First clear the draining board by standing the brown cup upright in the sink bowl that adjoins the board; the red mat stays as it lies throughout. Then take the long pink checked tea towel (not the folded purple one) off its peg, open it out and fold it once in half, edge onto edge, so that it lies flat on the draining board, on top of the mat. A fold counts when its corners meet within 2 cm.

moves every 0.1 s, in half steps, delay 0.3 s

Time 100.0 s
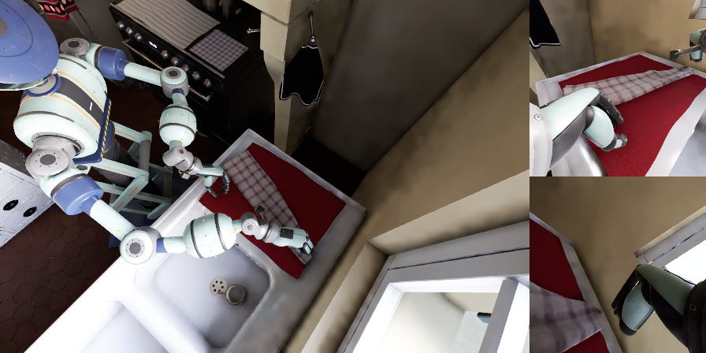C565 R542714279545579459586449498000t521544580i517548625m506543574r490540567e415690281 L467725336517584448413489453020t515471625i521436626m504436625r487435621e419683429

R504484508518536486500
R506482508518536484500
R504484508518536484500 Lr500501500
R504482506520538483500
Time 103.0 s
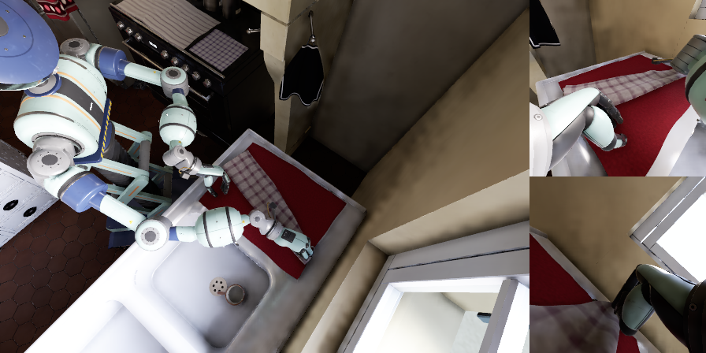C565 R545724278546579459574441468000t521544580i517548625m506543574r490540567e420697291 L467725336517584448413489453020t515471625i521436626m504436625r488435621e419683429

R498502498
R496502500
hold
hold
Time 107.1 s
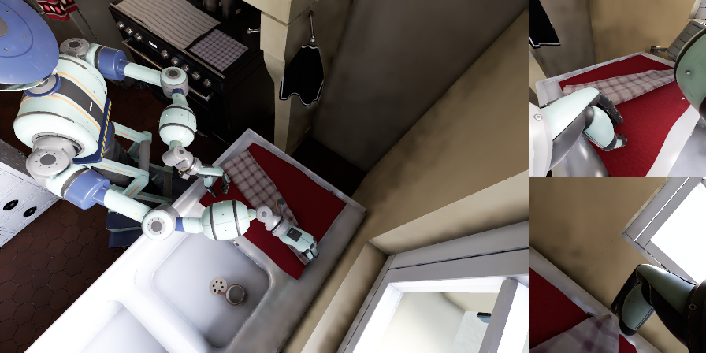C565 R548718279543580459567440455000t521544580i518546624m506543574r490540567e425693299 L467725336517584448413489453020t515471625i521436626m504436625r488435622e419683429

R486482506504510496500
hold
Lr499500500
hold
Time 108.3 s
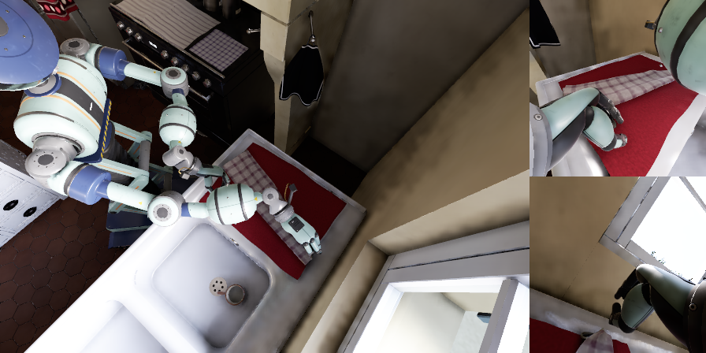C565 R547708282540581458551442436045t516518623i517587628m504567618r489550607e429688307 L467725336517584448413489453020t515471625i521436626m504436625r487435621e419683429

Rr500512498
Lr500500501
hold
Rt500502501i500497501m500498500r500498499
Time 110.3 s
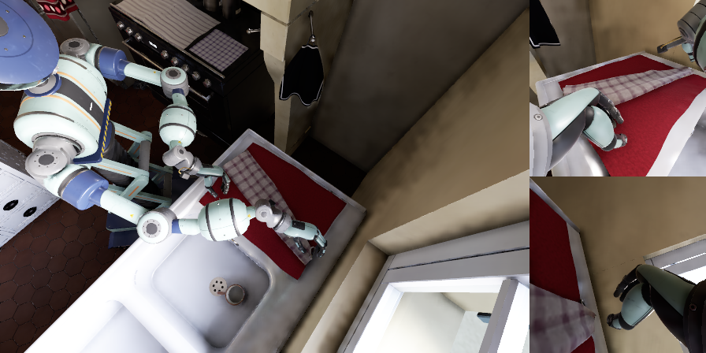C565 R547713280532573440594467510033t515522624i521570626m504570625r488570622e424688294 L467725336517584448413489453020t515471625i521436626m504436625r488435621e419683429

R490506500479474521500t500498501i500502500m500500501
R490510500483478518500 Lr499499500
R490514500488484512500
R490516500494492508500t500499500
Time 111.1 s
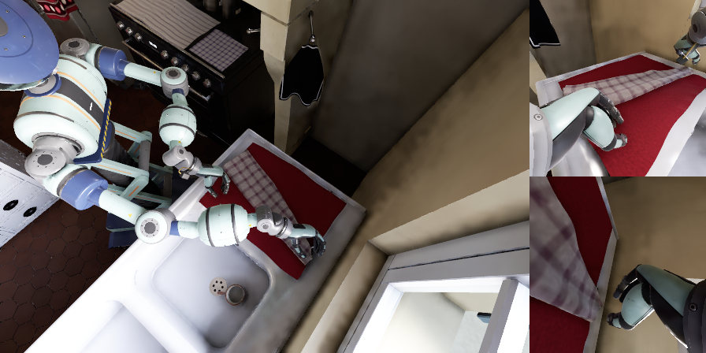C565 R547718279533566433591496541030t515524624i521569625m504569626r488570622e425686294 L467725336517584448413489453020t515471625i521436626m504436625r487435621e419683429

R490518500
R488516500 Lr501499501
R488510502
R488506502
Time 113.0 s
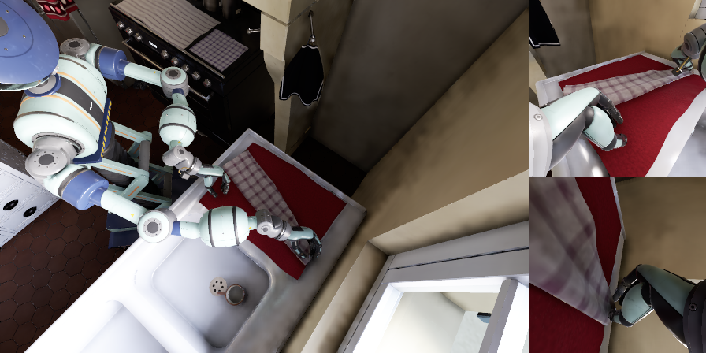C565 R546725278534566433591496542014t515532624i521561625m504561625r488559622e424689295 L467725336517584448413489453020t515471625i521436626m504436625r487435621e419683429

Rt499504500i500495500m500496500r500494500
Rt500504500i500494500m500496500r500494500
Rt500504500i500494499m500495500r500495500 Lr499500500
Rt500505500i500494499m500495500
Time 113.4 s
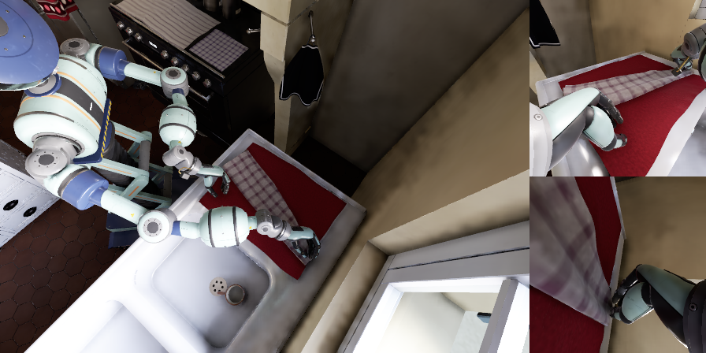C565 R546725278534566433591496542004t515537624i521555626m504556625r488552622e424689295 L467725336517584448413489453020t515471625i521436626m504436625r488435622e419683429

Rt500505500i500495499m500495500
Rt500506500m500495500
Rt500507500
Rt501509497i500496498m500498499
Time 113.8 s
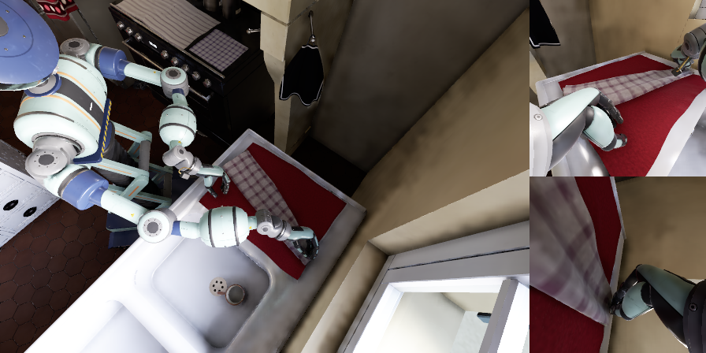C565 R546725279534566433591496542000t515540625i521550626m504550625r488547622e424689295 L467725336517584448413489453020t515471625i521436626m504436625r487436622e419683429

Rt502521492i499487495m501493497 Lr500499500
Rt504532486i497481491m501490495
Rt504534484i496479490m501489494
hold
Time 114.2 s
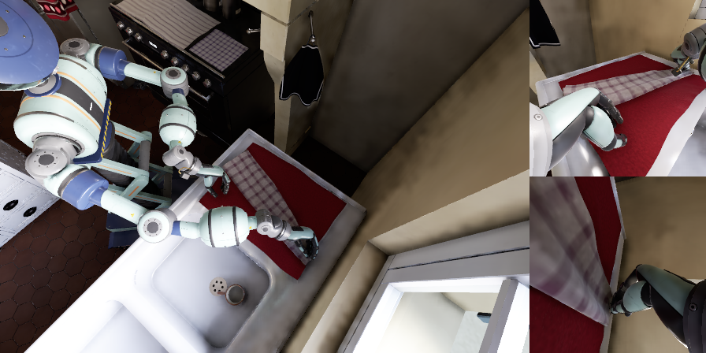C565 R546725279534566433591496542000t515543625i523551626m504548626r488547622e424689295 L467725336517584448413489453020t515471625i521436626m504436625r487436622e419683429

Rt505530485
hold
hold
Ri496479490
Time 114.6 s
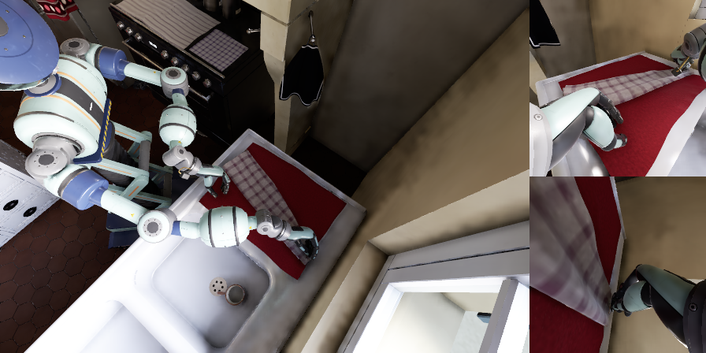C565 R546725279534566433591496542000t515548624i523550626m506547626r488547622e424689295 L467725336517584448413489453020t515471625i521436626m504436625r487435621e419683429

hold
hold
hold
hold
hold
Lr500499501
hold
hold
hold
hold
Lr500499500
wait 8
Lr500500499
hold
hold
hold
Lr500500501
hold
hold
Rt503519492
Rt500496500
Rt500496500
Rt500496499
Rt499494498
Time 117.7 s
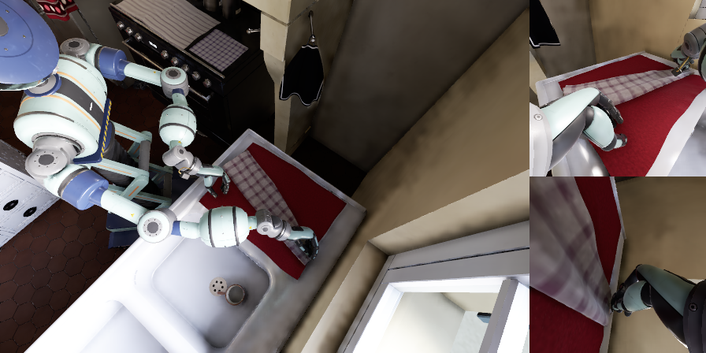C565 R546725279534566433591496542000t515546624i522550626m506546625r488547622e424689295 L467725336517584448413489453020t515471625i521436626m504436625r488435622e419683429

Rt498492499
Rt497487499
Rt497487500 Lr499499500
hold
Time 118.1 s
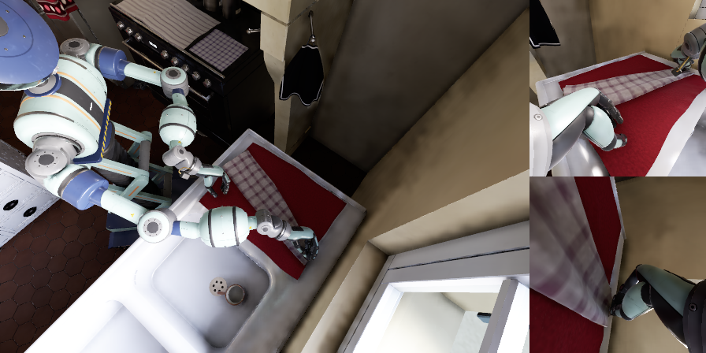C565 R546725279534566433591496542000t514536624i521543623m505540622r488547622e424689295 L467725336517584448413489453020t515471625i521436626m504436625r488436622e419683429

hold
Rt500499500 Lr500499500
hold
hold
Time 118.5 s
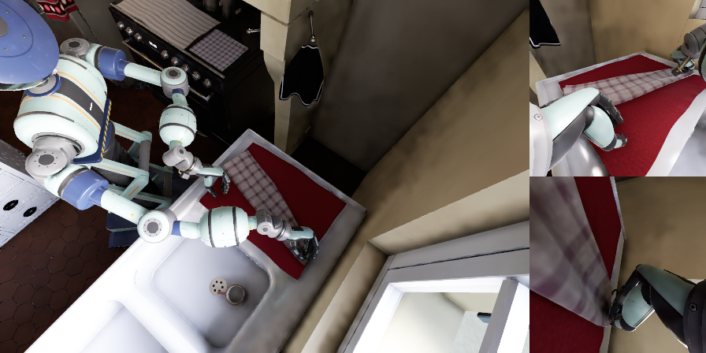C565 R546725278534566433591496542000t511523624i519531617m505538620r488547622e424689295 L467725336517584448413489453020t515471625i521436626m504436625r487435622e419683429

Rt505514501i502513506m500517505r500509500
Rt505510500i503533510m500521505r500513500
Rt504504500i502528507m499521504r500515500
Rt501495499i500523503m499516501r500515500
Rt500492500i500514500m499513500r500509499
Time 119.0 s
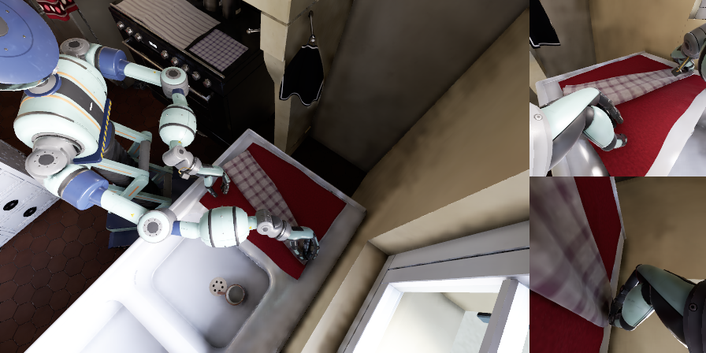C565 R546725278534566433591496542003t514530625i521544622m505551624r488555622e424689295 L467725336517584448413489453020t515471625i521436626m504436625r487435621e419683429

Rm500509500r500507500 Lr501500500
Ri500505500r500504500
hold
R488496502 Lr500500501
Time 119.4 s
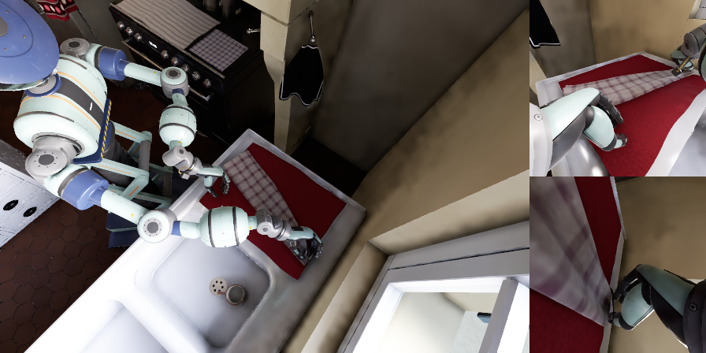C565 R546725279534566433591496542030t515524624i521569625m504569625r488569621e424689295 L467725336517584448413489453020t515471625i521436626m504436625r487435621e419683429

hold
R488496502
R490496502
R490494502502502498500 Lr499499500
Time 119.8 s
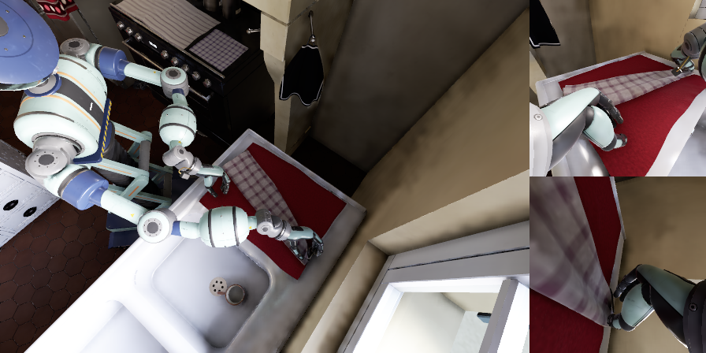C565 R546725279534566433591496542033t515523624i521571625m504571625r488571622e424689295 L467725336517584448413489453020t515471625i521436626m504436625r488435622e419683429

R490494504504506494500
R490496502504508492500
R492496502506510490500
R492494502506512490500e517492536 Lr500499500
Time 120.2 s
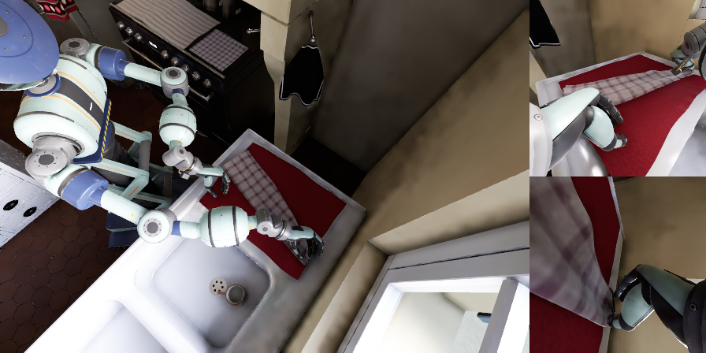C565 R546725279534566433592493540033t515523624i521571625m504571625r488571622e424689295 L467725336517584448413489453020t515471625i521436626m504436625r487435622e419683429

R490496504504508492500
R492492500502506494500
R490498502502504496500
R490498502
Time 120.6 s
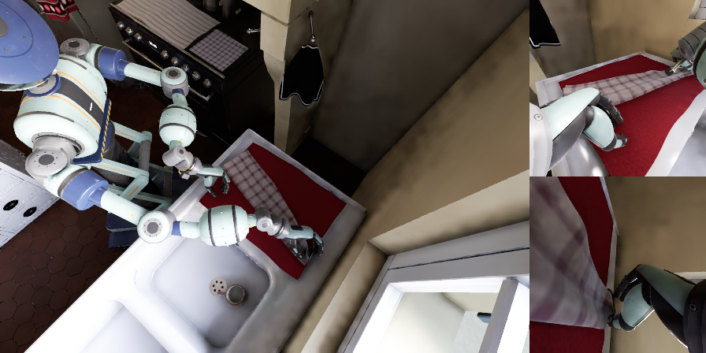C565 R547724279533566433593486533033t515523624i521571625m504571625r488571622e424689294 L467725336517584448413489453020t515471625i521436626m504436625r487435622e419683429

hold
hold
hold
hold
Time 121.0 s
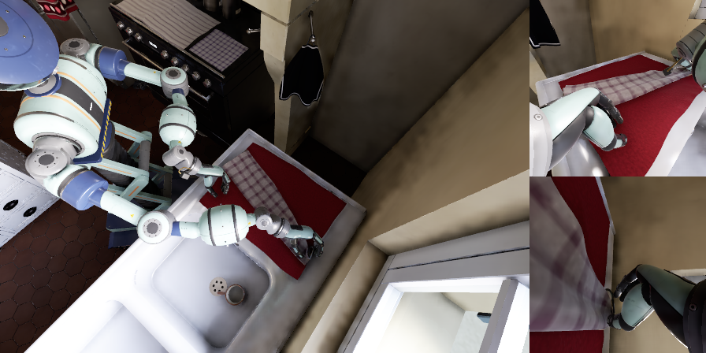C565 R547724279534566433594484531033t515523624i521571625m504571625r488571622e424689294 L467725336517584448413489453020t515471625i521436626m504436625r487435622e419683429

hold
hold
Lr500500499
hold
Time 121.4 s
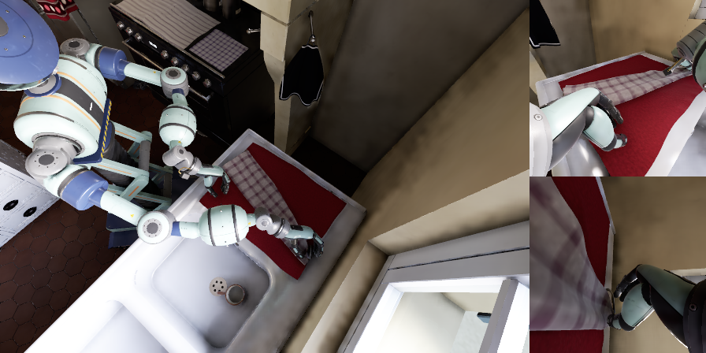C565 R547724279534566433594484531033t515523624i521571625m504571625r488571622e424689294 L467725336517584448413489453020t515471625i521436626m504436625r487435622e419683429

R492496502
R492492502 Lr500500501
R490486502
R490476500
R490470498502502498500
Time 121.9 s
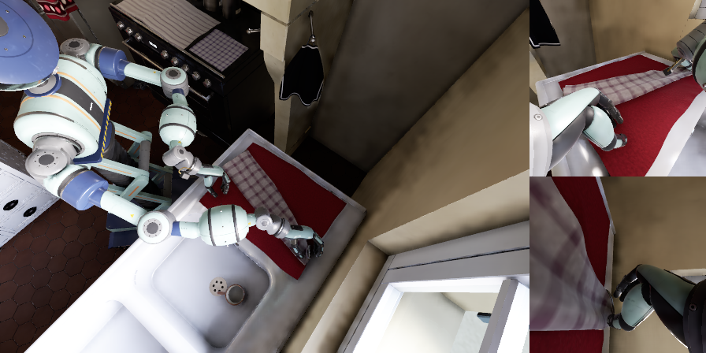C565 R547724279534566433594484531033t515523624i521571625m504571625r488571622e424689294 L467725336517584448413489453020t515471625i521436626m504436625r487435621e419683429

R488472498506508494500
R488476494512516486500
R486482490517528478500
R484488486523536471500
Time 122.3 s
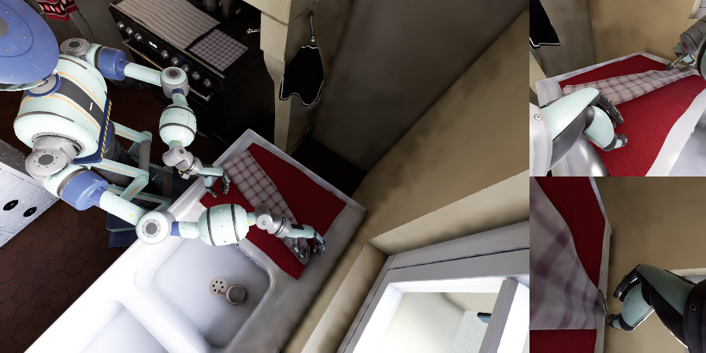C565 R547719279534566433594482529033t515523624i521571625m504571625r488571622e423688293 L467725336517584448413489453020t515471625i521436626m504436625r487435622e419683429

R482490485525538469500
R482488483527540467500
R482488483527542465500
R482490485525542467500 Lr500499500
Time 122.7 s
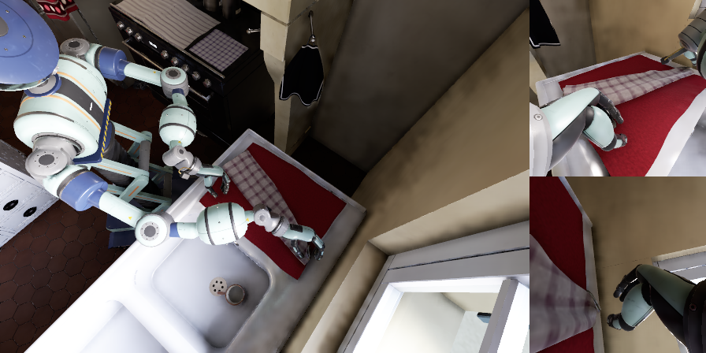C565 R545716276531570436593463505033t515523624i521571625m504571625r488571622e422691292 L467725336517584448413489453020t515471625i521436626m504436625r487435622e419683429

R482490485525542467500
R482488483527542467500
R480488483527540465500
R478490485525540467500
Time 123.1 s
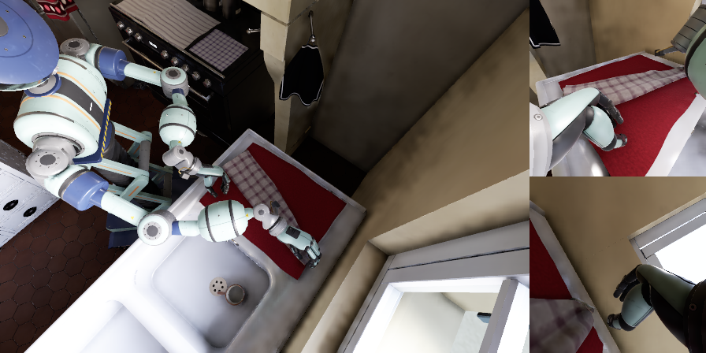C565 R543714273530574440580446473033t515523624i521571625m504571625r488571622e423693295 L467725336517584448413489453020t515471625i521436626m504436625r487435622e419683429

R478490485523540469500
R478490489521536473500
R480492491515526480500
R480494495510516488500
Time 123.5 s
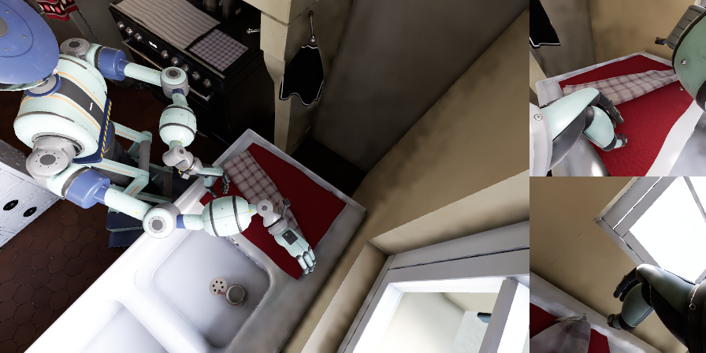C565 R540712269532578446551438440033t515523624i521571625m504571625r488571622e426693301 L467725336517584448413489453020t515471625i521436626m504436625r488435621e419683429

R482494499506508494500
hold
hold
R482498501
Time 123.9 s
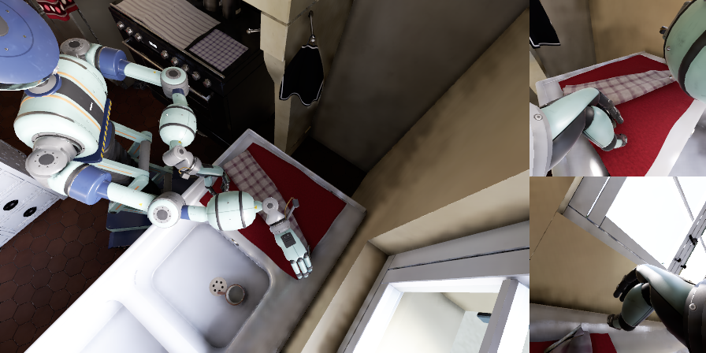C565 R539711267533580449527441424033t515523624i521571625m504571625r488571622e429689308 L467725336517584448413489453020t515471625i521436626m504436625r488435621e419683429

hold
R484500500498498500500t500503500i500498500m500498500r500497500
R490502506498490500500t500505500i500496500m500496500r500495500
R492502510496482502500t500505500i500496500r500495500
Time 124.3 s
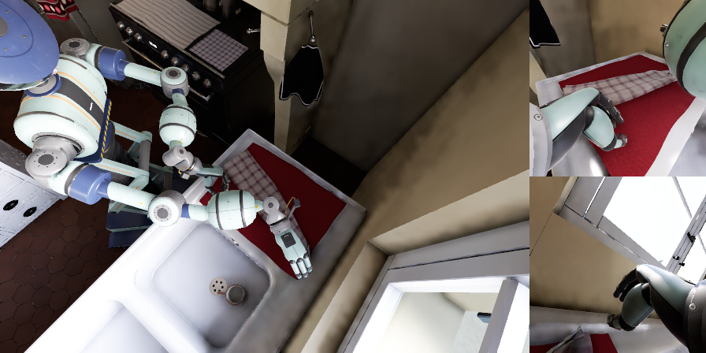C565 R539711267533580450526441424033t515523624i521571625m504571625r488571622e429689308 L467725336517584448413489453020t515471625i521436626m504436625r488435621e419683429

R492506516492470502500t500502500i500499500m499500500e487520472
R495510520488460504500t501509498i500495499m500498500
R499512522486454506500t500501500i500499500
R503512526486450506500t500504499i500498500m500499500
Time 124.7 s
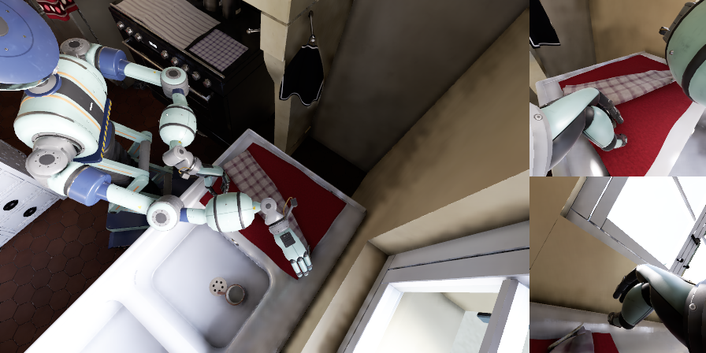C565 R539712269537579451534439429025t515527624i521567625m504567625r488567622e425694300 L467725336517584448413489453020t515471625i521436626m504436625r488435621e419683429

R503514528488450506500t500496501i500502501
R501514526488452506500i500501500 Lr500501500
R501512522488454504500t500497501i500500501m500499500
R503512518488458504500i500499500
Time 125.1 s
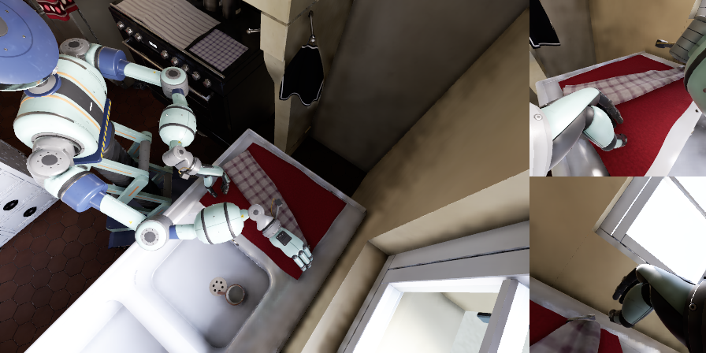C565 R541715274550576458559435452019t515531624i521565625m504566625r488566622e417698287 L467725336517584448413489453020t515471625i521436626m504436625r488435621e419683429

R502514512492470504500
R502516508496482502500 Lr500499501
R502516502
R500514498500498500500
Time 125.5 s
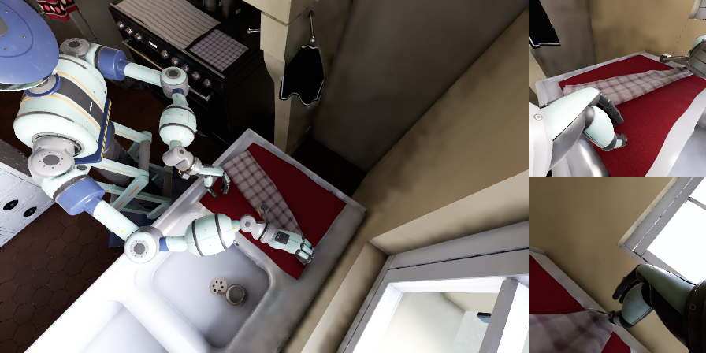C565 R543718279558575469573435479022t515528625i521565626m504566625r488566622e413698281 L467725336517584448413489453020t515471625i521436626m504436625r488436621e419683429

R498508498
R498504498
Lr500499500
hold
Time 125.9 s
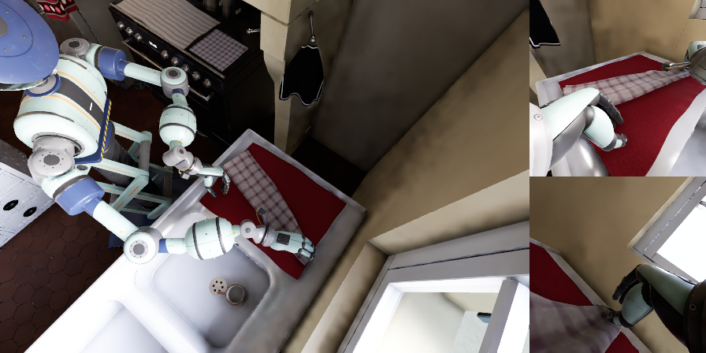C565 R544722280559575471574435484022t515528625i521565625m504565625r488566622e413699282 L467725336517584448413489453020t515471625i521436626m504436625r488436622e419683429

R494498500
hold
R496498498 Lr499499500
R498496496
R500496496
R504498494 Lr500499500
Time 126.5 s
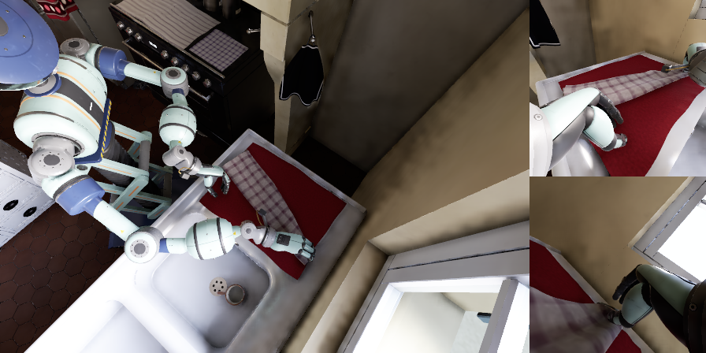C565 R544723280559575471574435484022t515528625i521565625m504565625r488566622e413700282 L467725336517584448413489453020t515471625i521436626m504436625r488435622e419683429

R506498492
R504496492
R504494492 Lr500499500
R506492494
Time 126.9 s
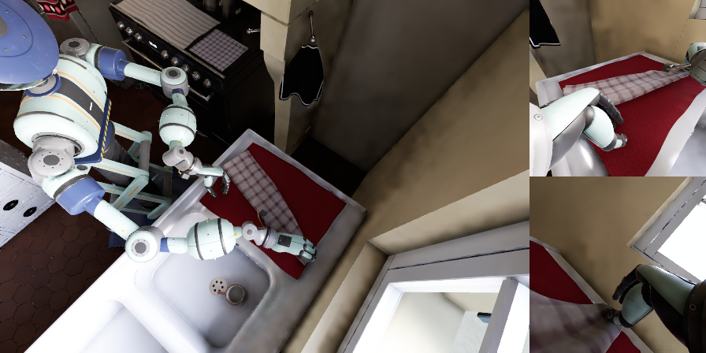C565 R546723278559575471574435484022t515528625i521565625m504565625r488566622e414699284 L467725336517584448413489453020t515471625i521436626m504436625r487435622e419683429

R506490496
R506492496
R506494494
R506494496500502500500
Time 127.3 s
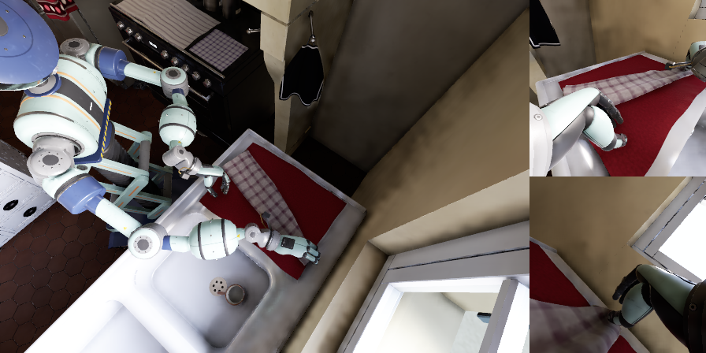C565 R548722277559575471574435484022t515528625i521565625m504565625r488566622e416698285 L467725336517584448413489453020t515471625i521436626m504436625r487435621e419683429

R506494498
R506496498
R504498500 Lr501500500
R500500500
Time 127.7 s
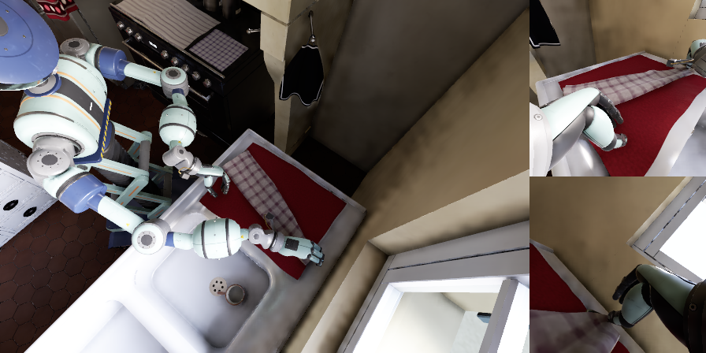C565 R551721276559575471574435483022t515528625i521565625m504565625r488566622e420695290 L467725336517584448413489453020t515471625i521436626m504436625r487435621e419683429

hold
hold
Lr499500500
hold
